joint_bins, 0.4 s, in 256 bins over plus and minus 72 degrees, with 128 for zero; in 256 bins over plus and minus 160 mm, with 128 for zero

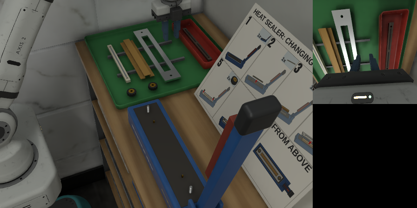R joints -15 33 84 0 62 110, 637 153 68, 1 0 -100, 100 -9 1, 26. Torso joints 380. Base. Camera 157 -687 717, 32 63 -70, 89 -46 -1

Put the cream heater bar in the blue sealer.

121 110 158 128 116 135 60 128 128 128 128
